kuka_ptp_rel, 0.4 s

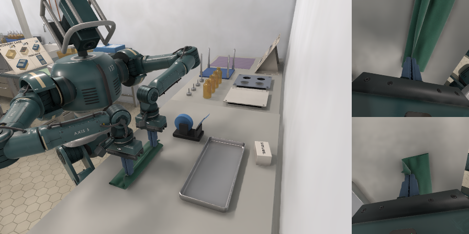R joints 89 42 -89 111 89 -90 -35, 419 -145 923, 1 0 -100, -96 -26 -1, 1. L joints 103 19 -103 110 -82 78 13, 374 21 922, 0 0 -100, -96 -26 -1, 2. Torso joints 357. Base. Camera 933 -485 1440, -57 67 -48, 77 63 -5

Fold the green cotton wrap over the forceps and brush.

R: PTP_REL {A1 1.20, A2 5.10, A3 -1.83, A4 9.72, A5 -3.60, A6 3.57, A7 4.82}
R: GRIP(2.2)
L: PTP_REL {A1 2.52, A2 -2.60, A3 -1.53, A4 6.06, A5 -3.74, A6 -1.17, A7 8.93}
L: GRIP(3.5)
SET_torso({t1 -2.7})
